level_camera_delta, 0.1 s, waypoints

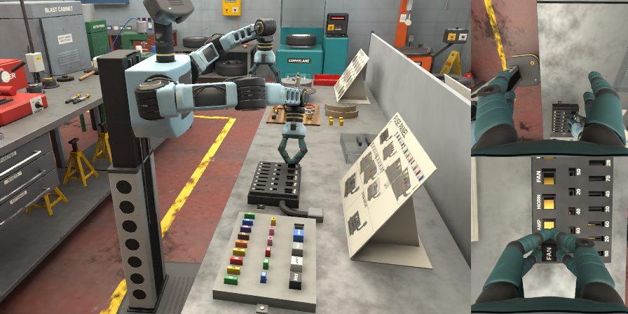R 192 540 1193, -8 90 -42, -98 0 19, 0, tips 19 -4 130, 19 5 131, -19 16 130, -19 -18 130. L 116 345 1554, 0 100 0, 98 0 -19, 112, tips 19 66 131, 19 -66 131, -19 -66 131, -19 66 131. Base. Camera 1473, 0 40 92, 100 1 0

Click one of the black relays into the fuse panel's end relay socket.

R500499500500501499500t500525484i500461466m500503498r500497498 L500500500500501500500 B500500500
